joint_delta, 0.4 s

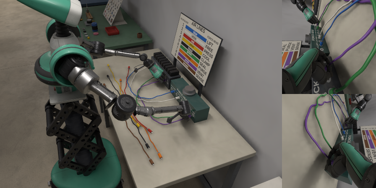R joints 52 46 -57 55 108 -53 -117, 601 -328 33, 50 -6 -86, -1 100 -7, 0, tips 17 37 106, 19 55 108, 7 45 64, -10 42 57, -22 42 52. L joints 46 23 -52 68 68 -40 -78, 623 67 39, 56 3 -83, -7 100 -1, 0, tips 16 -35 107, 18 -55 109, 7 -45 63, -10 -43 56, -22 -41 51. Torso joints 320. Base. Camera 6 -1169 982, 27 74 -61, 94 -35 0

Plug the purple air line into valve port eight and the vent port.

R512484500475493500507500t501505498i501496498m500500500r500500500l500500500 L500501500502500500500501t501494498i502507496m500500501r500501501l500500500 B500500500
